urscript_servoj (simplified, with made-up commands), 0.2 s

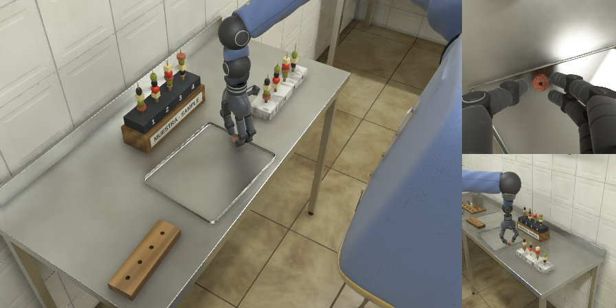R joints 90 44 -116 109 -65 -9 -6, 675 -260 37, 0 0 -100, -93 36 0, 30, tips 0 -27 176, 15 25 178, -15 25 178. Torso joints 856. Base. Camera 46 667 1070, 41 -58 -71, -82 -58 0
servoj([1.5647, 0.7650, -2.0269, 1.8967, -1.1377, -0.1535, -0.1063])
rq_move(204)
set_thumb([0.000, -0.027, 0.176])
set_index([0.015, 0.025, 0.178])
set_middle([-0.015, 0.025, 0.178])
set_torso([0.856])
set_base([0.000, 0.000, 0.0000])

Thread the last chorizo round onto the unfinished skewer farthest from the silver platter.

servoj([1.5539, 0.7637, -2.0332, 1.8912, -1.1235, -0.1647, -0.1115])
set_thumb([0.000, -0.028, 0.177])
set_index([0.015, 0.026, 0.178])
set_torso([0.857])
set_base([0.000, 0.000, -0.0001])
